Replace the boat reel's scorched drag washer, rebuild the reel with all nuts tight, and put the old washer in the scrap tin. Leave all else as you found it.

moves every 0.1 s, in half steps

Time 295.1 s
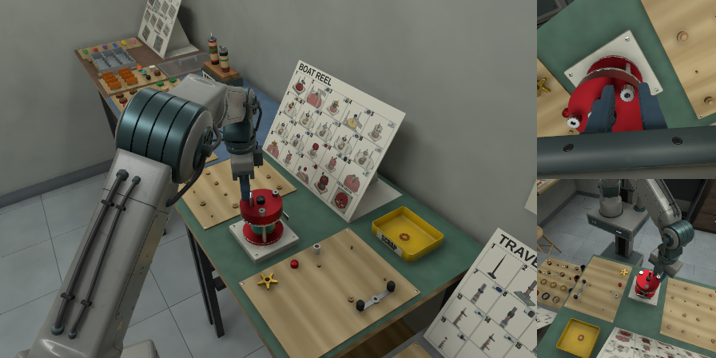C537 R478654438500600500492500600025e464563358

R500500500500500500475
hold
hold
hold
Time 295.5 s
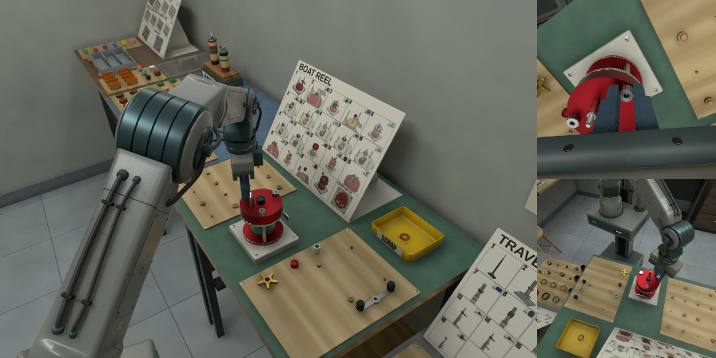C537 R478654439500600500492500600014e464564358

R500498500500508500500
R500498500500544500500
R500498500500584500500
R500498500499606498500
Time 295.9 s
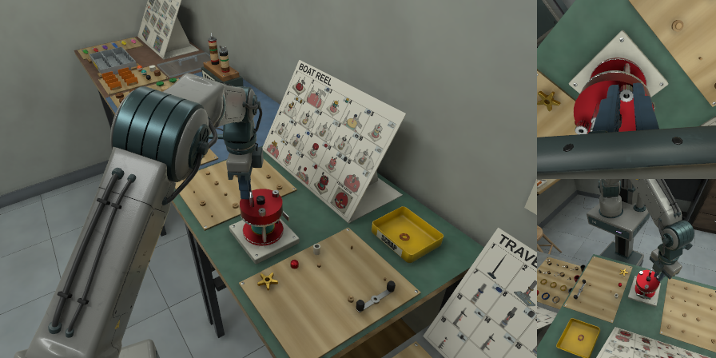C537 R478654439500600500521500598014e462563358

R499498498499610498500
R499498498499610498500
R499498498499612498500
R499498498499612498500
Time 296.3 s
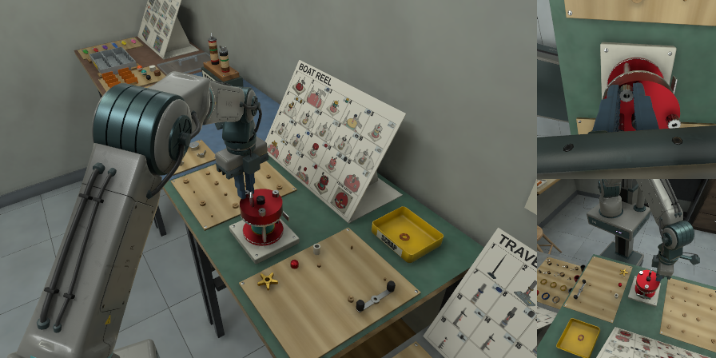C537 R478654439500600500584500554014e457562360

R499498498500610500500e466498512
R499498498500610500500
R499498498499610498500
R499498498499612498500
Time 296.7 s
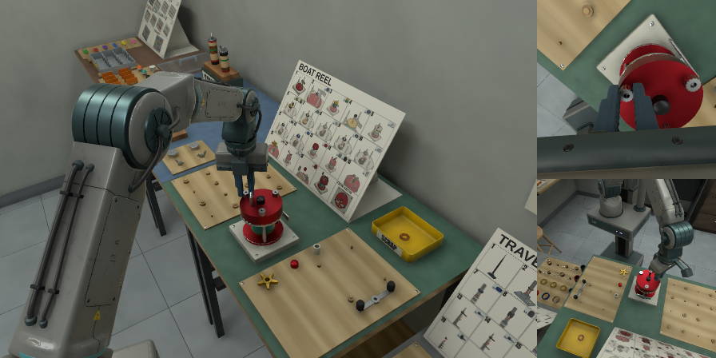C537 R478654439500600500598500479014e450562362

R499498498499612498500
R499498498498610501500
R499498498498610501500
R499498498499610498500
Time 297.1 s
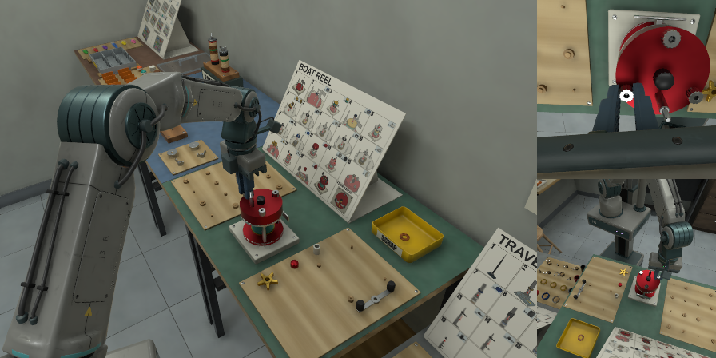C537 R478654439499600500555501416014e445562364

R499498498499612498500
R499498498499612498500
R499498498498610501500
R499498498498610501500
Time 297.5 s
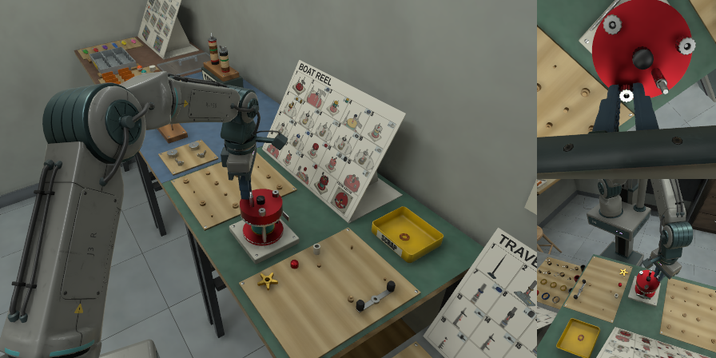C537 R478654439500600500479500402014e440563366

R499498498499610498500
R499498498499612498500e465512514
R499498498499612498500
R499498498500610500500
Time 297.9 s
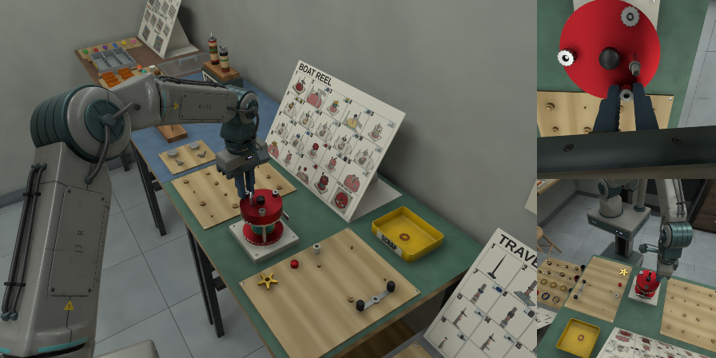C537 R478654439500600500416500446014e433565368

R499498498500602500500
R499498498500568500500
hold
hold
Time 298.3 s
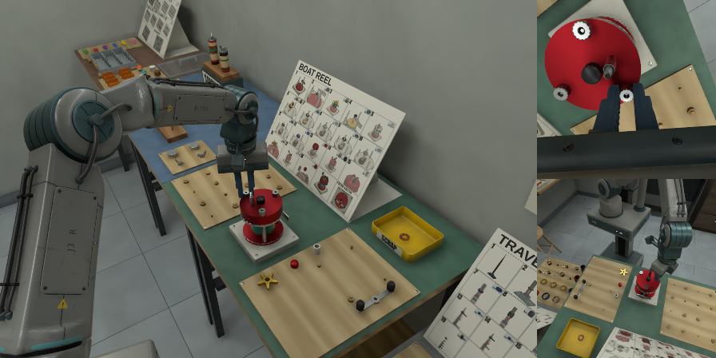C537 R478654439500600501400500492014e430567369

hold
R500498500500456500515
R500500500500412500511
R500500500500390500500
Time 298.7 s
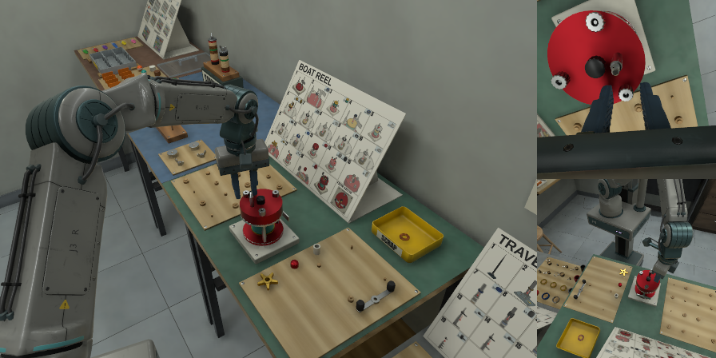C537 R478654439500600500407500464025e432566369

R500500500500390500500
R500500500500390500500
R500500500501388502500
R502500499501388502500e523494493
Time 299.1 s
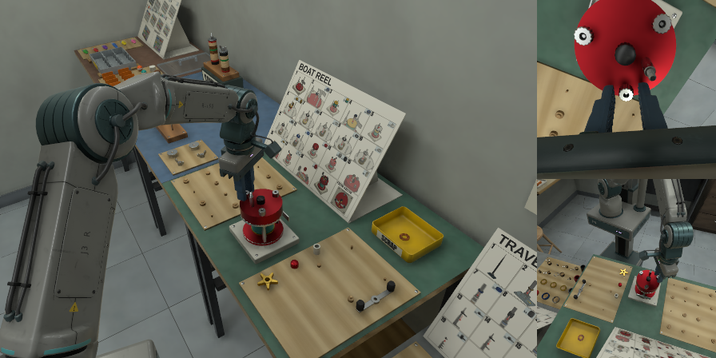C537 R478654439500600500460500409025e438564366

R502498499500390500500
R499498498500390500500
R499500498500388500500
R502500499501388502500
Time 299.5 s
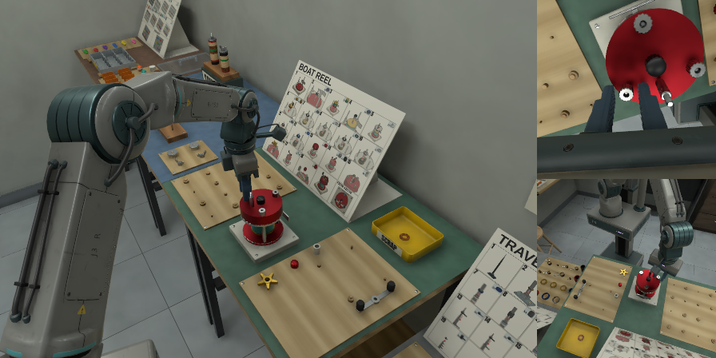C537 R478654439500600500536500407025e443562364

R500500500501390502500
R500500500500390500500
R500500500500390500500
R500500500500390500500
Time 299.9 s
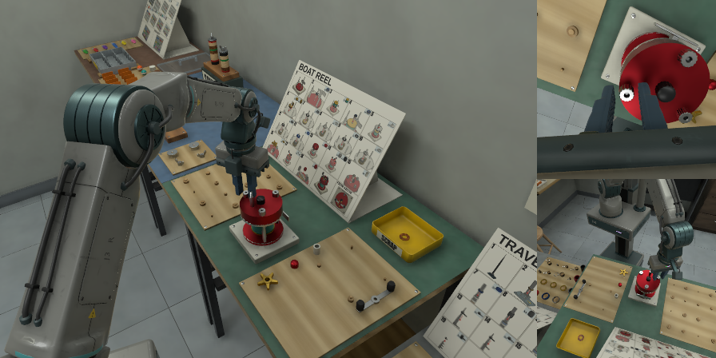C537 R478654439500600500591500460025e449562362

R500500500501390502500
R500498500501388502500
R500498500500388500500
R500500500500390500500
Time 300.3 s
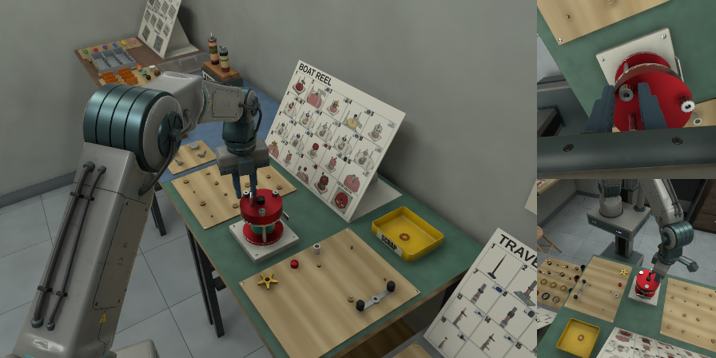C537 R478654439500600500593500536025e455562360

R499500498500390500500
R502500499500390500500e522504494
R500500500501390502500
R498500501501390502500
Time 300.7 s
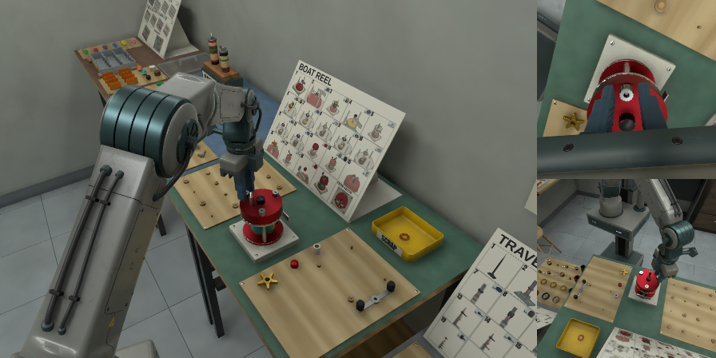C537 R478654439500600500541500591025e460563359

R502500499500388500500
R501498497500388500500
R500500500501390502500
R500500500501390502500
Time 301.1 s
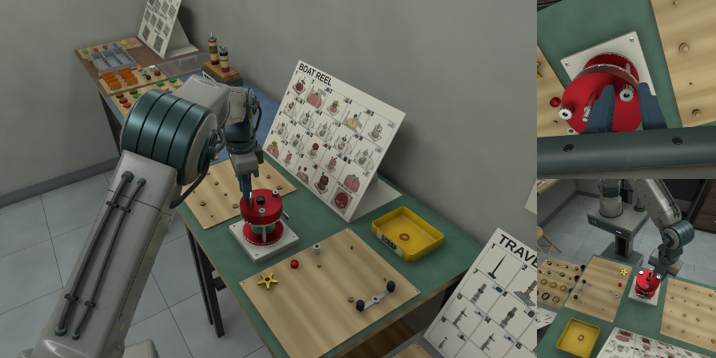C537 R478654439500600500464500593025e466564357

R500500500500396500500
R500498500500432500500
R500500500
hold
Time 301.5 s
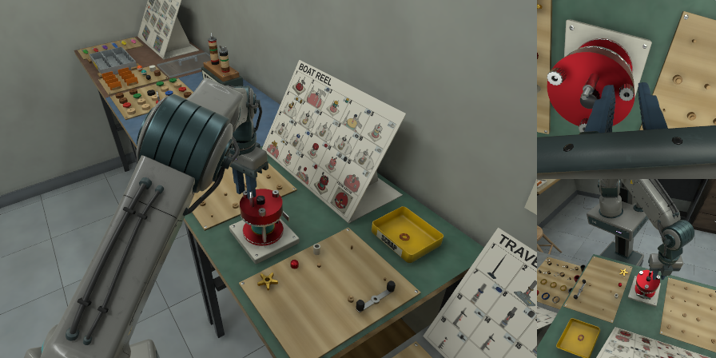C537 R478654439500600500424500565025e470566356

hold
R499500498500500500475
hold
R500498500
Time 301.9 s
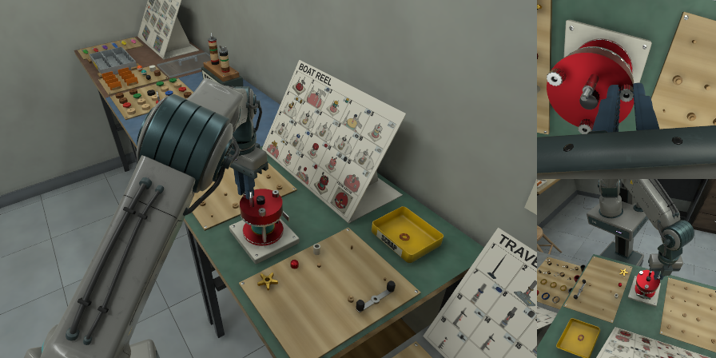C537 R478654439500600500424500565014e470566356

hold
R500498500500508500500
R500498500500544500500
R500498500500584500500
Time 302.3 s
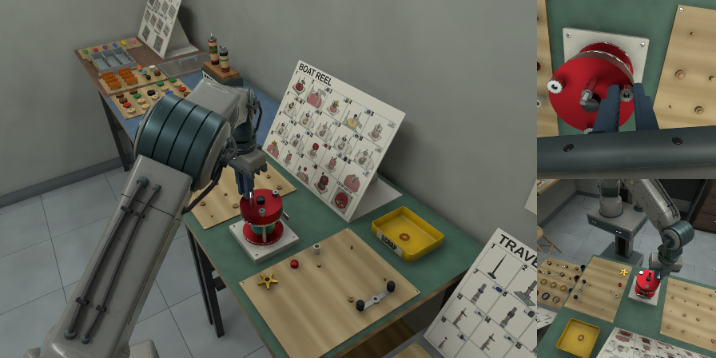C537 R478654439500600500438500579014e469566356

R500498500499606498500
R502498499499610498500
R502498499499610498500e465488510
R502498499499610498500
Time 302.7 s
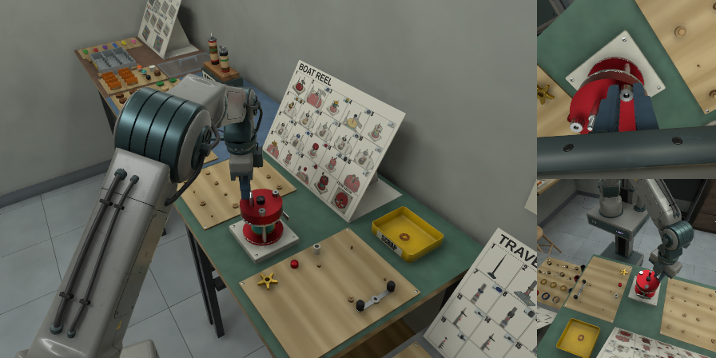C537 R478654439499600500511500599014e464563358

R502498499499612498500
R501498497499612498500
R499498498499610498500
R499498498499610498500
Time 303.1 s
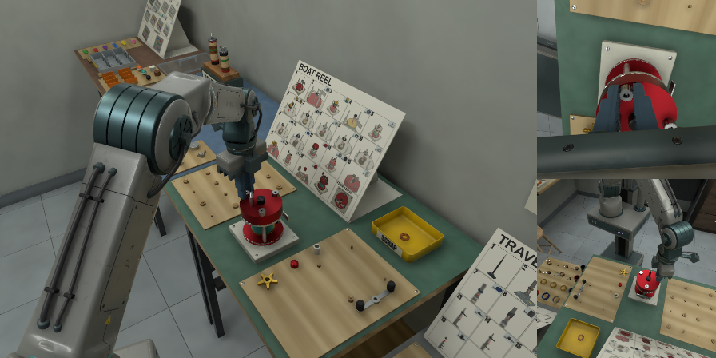C537 R478654439500600501578500563014e458562359

R499498498497610499500
R499498498497612499500
R499498498499612498500
R499498498499610498500
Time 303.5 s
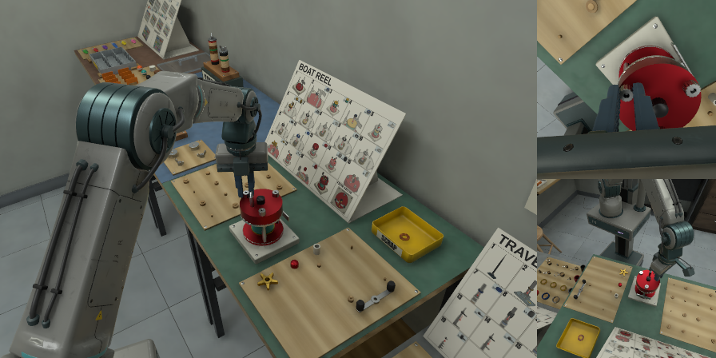C537 R478654439500600500599500489014e452562361

R499498498499610498500
R499498498499610498500
R499498498499610498500
R499498498499612498500e466504512
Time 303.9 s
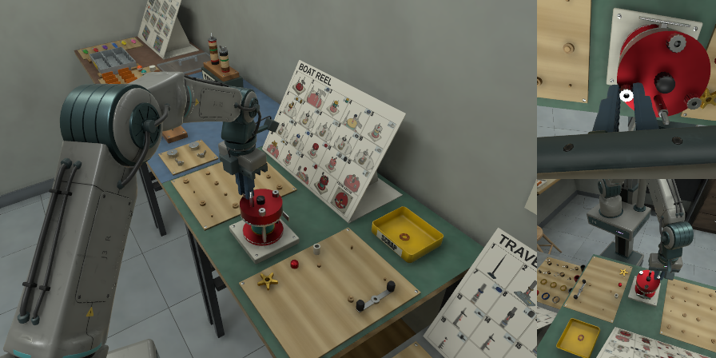C537 R478654439500600500563500422014e447562363

R499498498500612500500
R497498499499610498500
R497498499499610498500
R497498499500610500500
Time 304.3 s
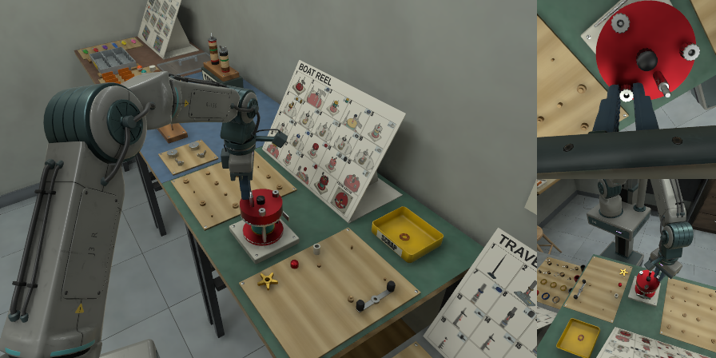C537 R478654439500600500489500401014e441563365

R497498499500612500500
R498498501500612500500
R498498501500610500500
R498498501500610500500e469514515
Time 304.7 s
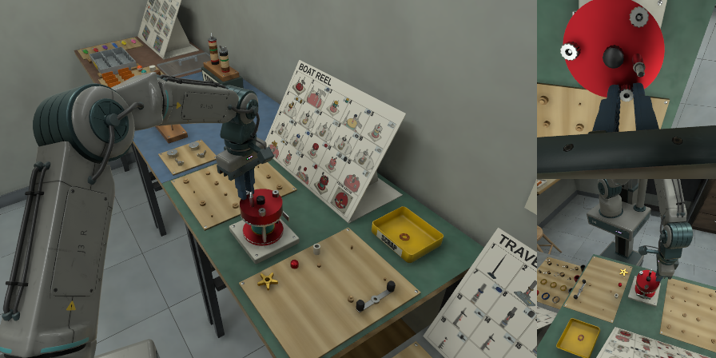C537 R478654439500600500422500438014e436565367

R498498501500610500500
R498498501499604498500
R498498501500568500500
hold
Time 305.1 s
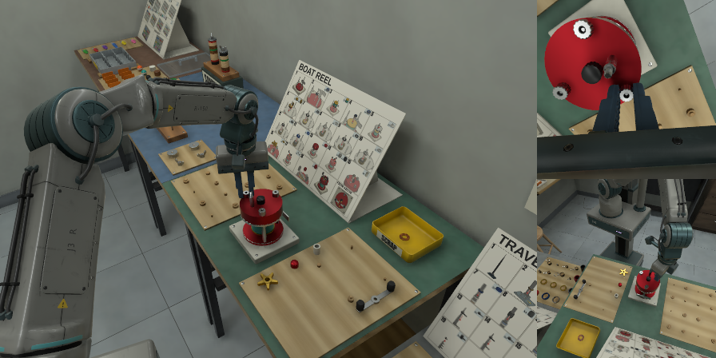C537 R478654439500600500400500492014e430567370

R498498501500504500500
hold
hold
R500498500500454500515
R500500500500412500511
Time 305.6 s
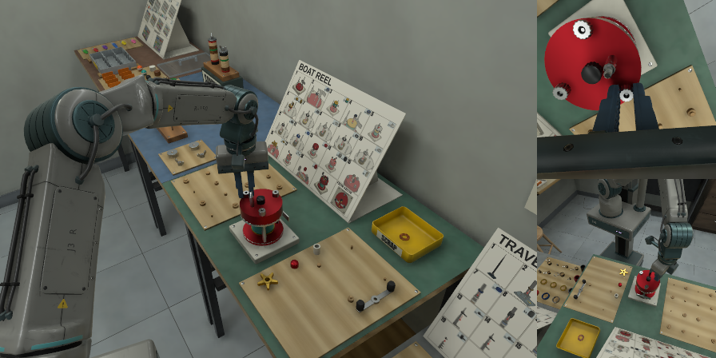C537 R478654439500600500401500483023e431567370

R499500498501388502500
R501500497501388502500
R502500499501388502500
R500500500500390500500
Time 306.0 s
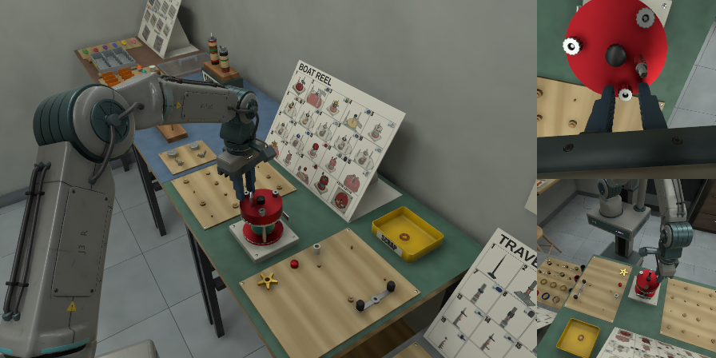C537 R478654439500600500443500418025e437564367

R500500500500390500500
R499500498500390500500e521494492
R502498499501388502500
R500500500501388502500
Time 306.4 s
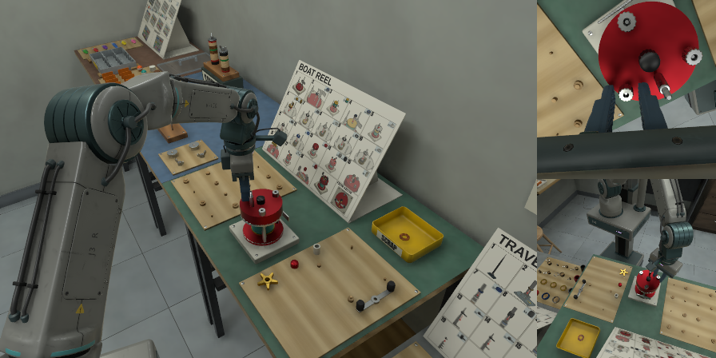C537 R478654439500600500517500402025e442563365

R502500499500390500500
R500500500500390500500
R500500500500390500500
R502500499501390502500
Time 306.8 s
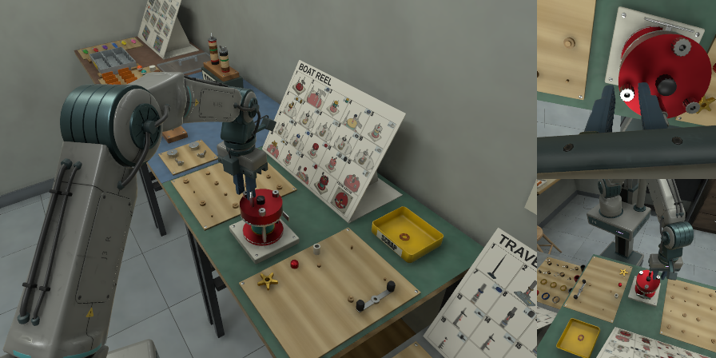C537 R478654439500600500582500442025e448562363

R499500498501388502500
R499498498500388500500
R500498500500390500500
R500500500500390500500e522504494
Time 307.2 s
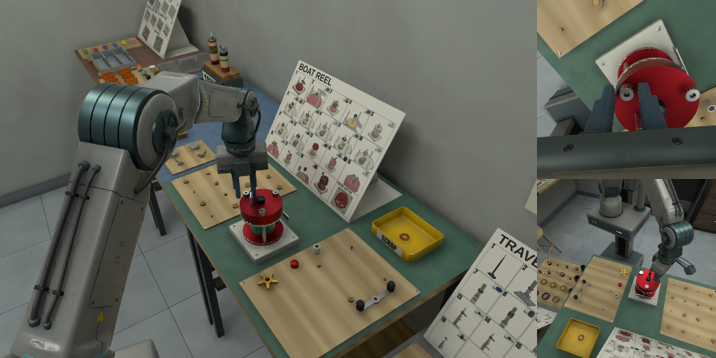C537 R478654438500600500599500517025e454562361

R500500500501390502500
R500500500500388500500
R502498499500388500500
R500500500500390500500
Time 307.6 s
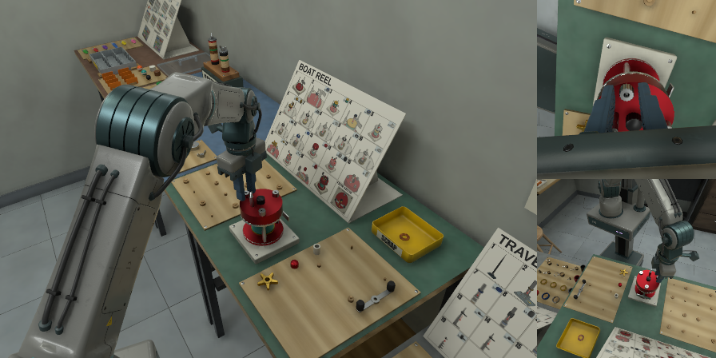C537 R478654439500600500557500582025e459563359

R500500500501390502500
R500500500501390502500
R500500500500390500500
R499500498500390500500
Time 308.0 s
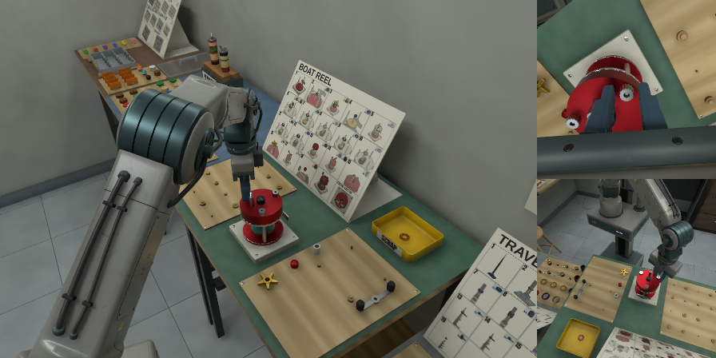C537 R478654439500600500483500599025e465564357

R499500498501388502500
R502500499501396502500e522508496
R500498500500432500500
R498498501
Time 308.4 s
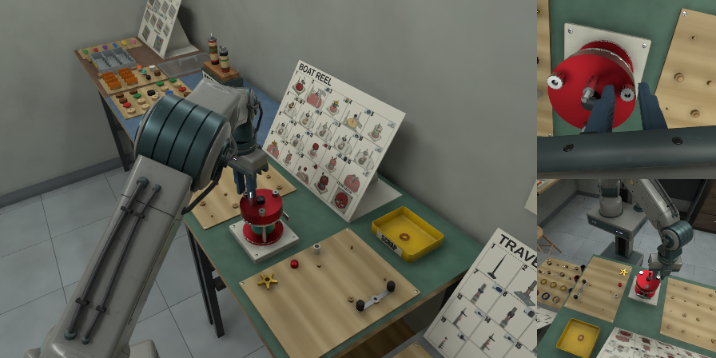C537 R478654439500600500425500566025e469565356

hold
hold
hold
R500500500500500500475
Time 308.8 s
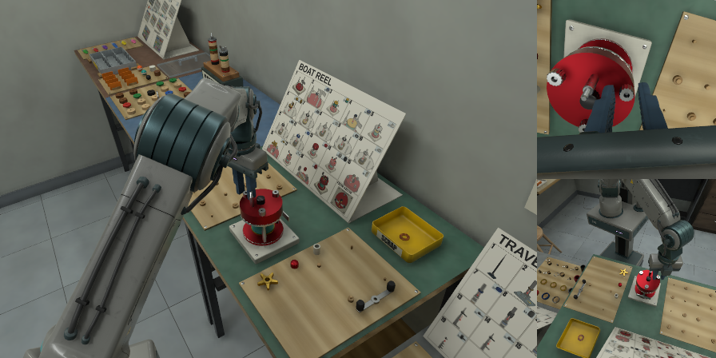C537 R478654439500600500424500565025e469565356

hold
hold
hold
R500500500500508500500
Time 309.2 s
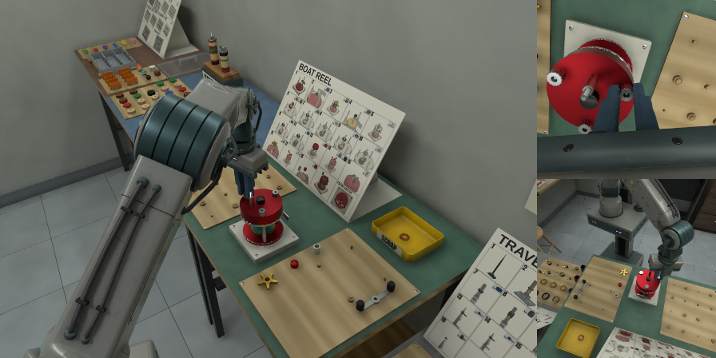C537 R478654439500600500424500565014e469566356

R500500500500544500500
R500500500500584500500
R500500500500606500500
R500500500499610498500
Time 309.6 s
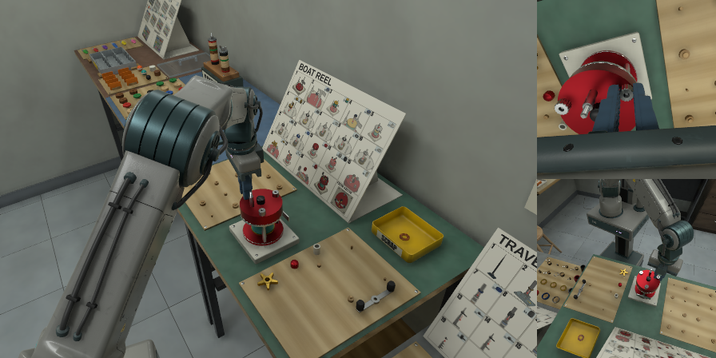C537 R478654439499600500472500596014e466564357

R500500500499612498500
R499500498499612498500
R499500498499612498500
R499500498499610498500
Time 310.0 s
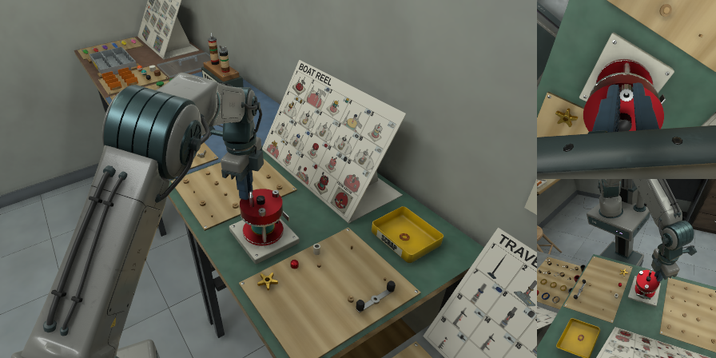C537 R478654439500600500549500587014e460563359

R499500498500610500500
R499500498500612500500
R499500498498612501500
R499500498497612499500
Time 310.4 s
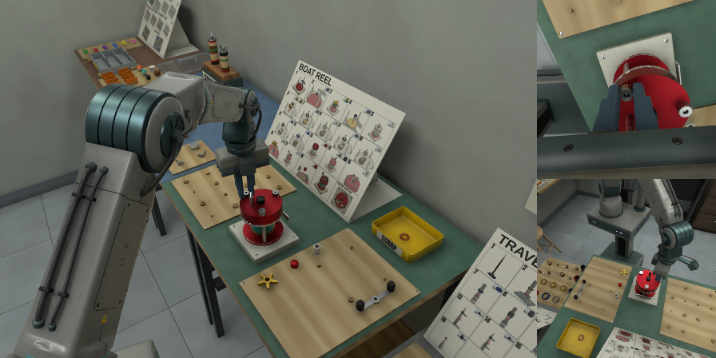C537 R478654439500600500596500527014e455562360

R499500498497612499500
R499500498499612498500
R499500498499610498500e466500512
R499500498500610500500
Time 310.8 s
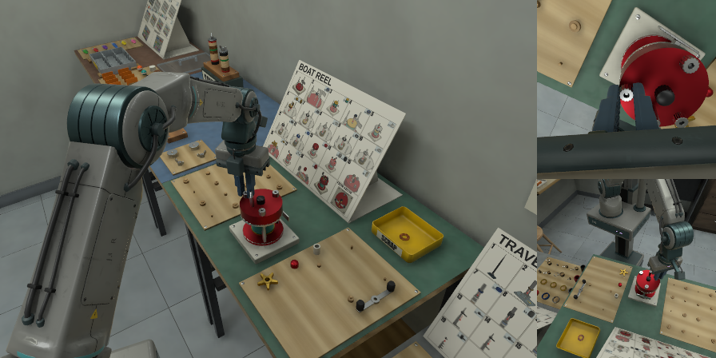C537 R478654439500600500587500451014e449562362

R499500498499612498500
R499500498499612498500
R499500498499612498500
R499500498500612500500
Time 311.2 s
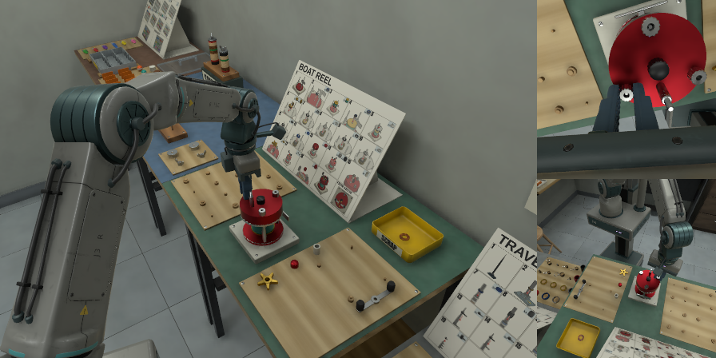C537 R478654439500600500526500403014e443562364

R499500498500612500500
R499500498498612501500
R499500498497612499500
R499500498497612499500
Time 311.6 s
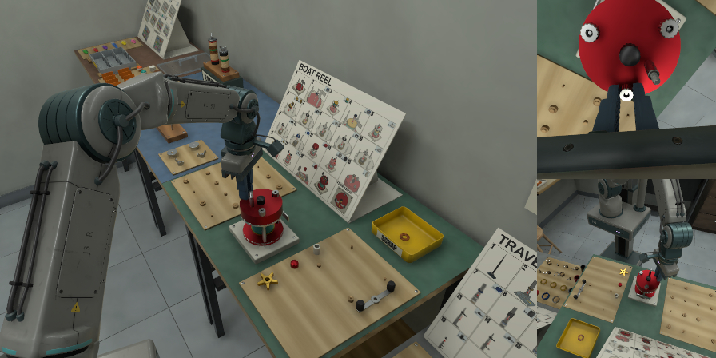C537 R478654439500600500450500413014e438564366

R499500498499612498500e467512514
R499500498500606500500
R499500498500570500500
hold
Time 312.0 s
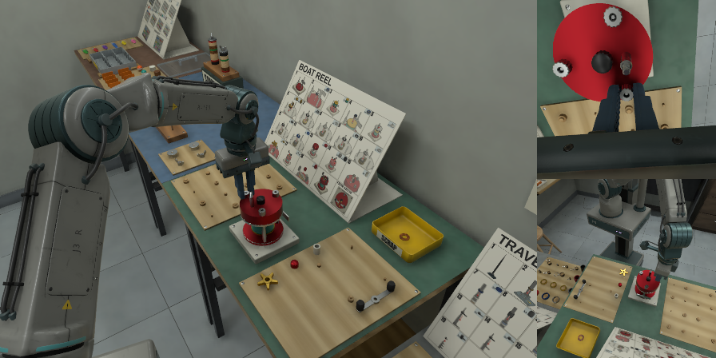C537 R478654439500600500410500455014e433566368

hold
hold
R499500498500502500515
R499498498500502500511
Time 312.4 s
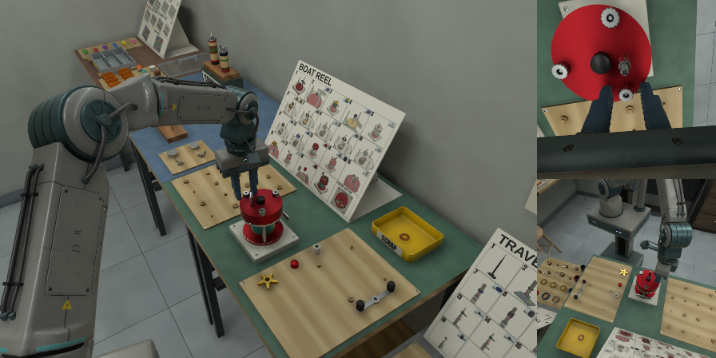C537 R478654438500600501410500456029e433566368

R500498500
hold
hold
R500498500
R500490500
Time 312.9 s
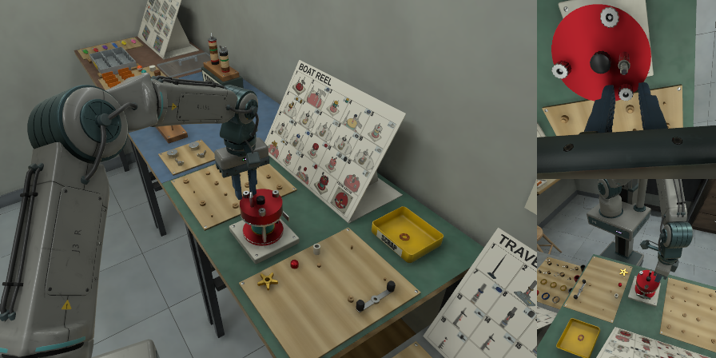C537 R478654439500600500410500457025e433566368

R500476500
R502458499
R500444500
R505444497
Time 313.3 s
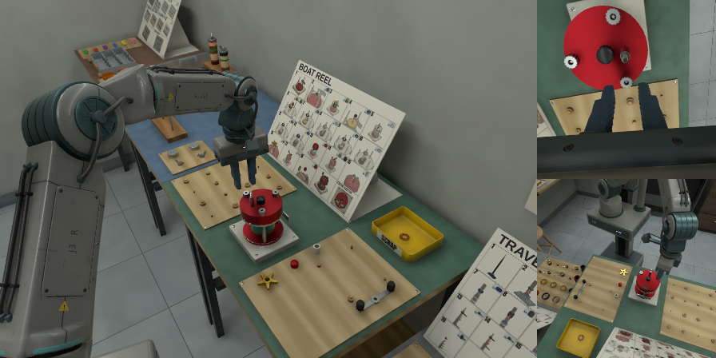C537 R478645439500600501410500457025e433563366

R514458491498498501500
R530474484498494501500
R549488472500492500500
R567504464500490500500
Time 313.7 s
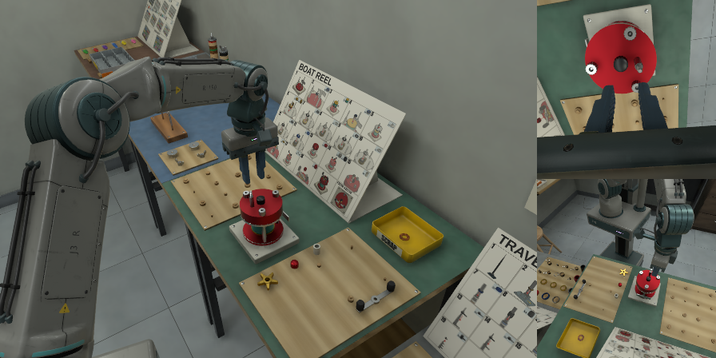C537 R485640434500600500412500453025e436561364

R579522456500486500500
R585540455500486500500
R582554454500486500500
R575566458500488500500
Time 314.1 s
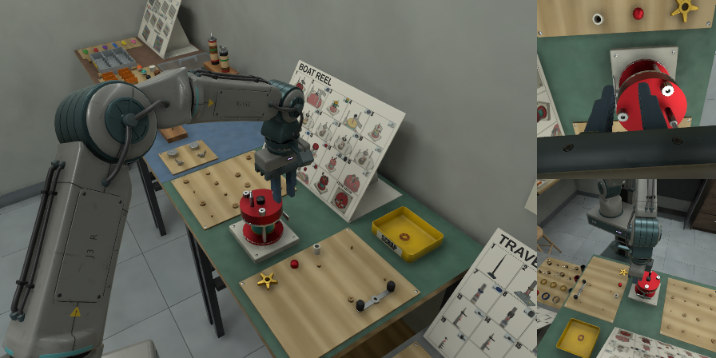C537 R502649425500600500417500444025e445562363

R567576464500488500500
R560578467500490500500e538530515
R556578469500490500500e536532516
R545568474502492499500
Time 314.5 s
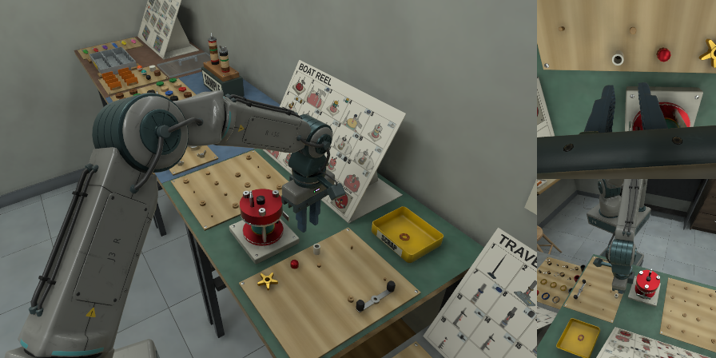C537 R514665419499600500421499438025e453568366

R535554481502494499500
R521532488
R509514496
hold
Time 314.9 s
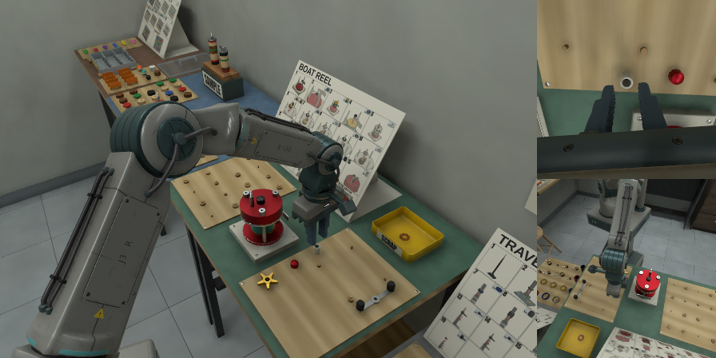C537 R518671417500600500422500437025e458571367

hold
hold
R500520500500500500505
R500540500
R500544500500500500497
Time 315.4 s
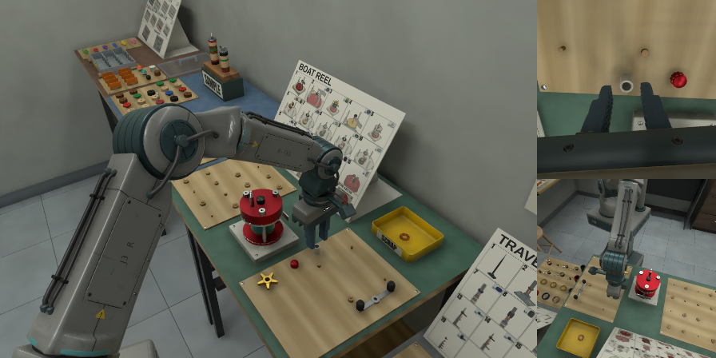C537 R518675417500600500422500437030e458573368

R499528498
R499514498
hold
hold
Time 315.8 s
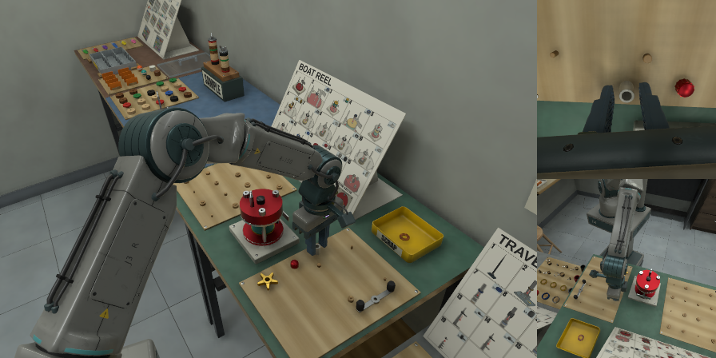C537 R518679417500600500422500437027e459575369

hold
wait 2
R500500500500500500483
hold
hold
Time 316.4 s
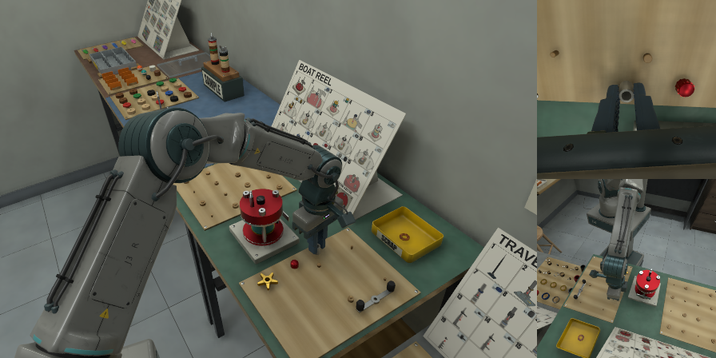C537 R518679417500600500422500437015e459575369

hold
R500492500
R500482500
R500466500
R499454498
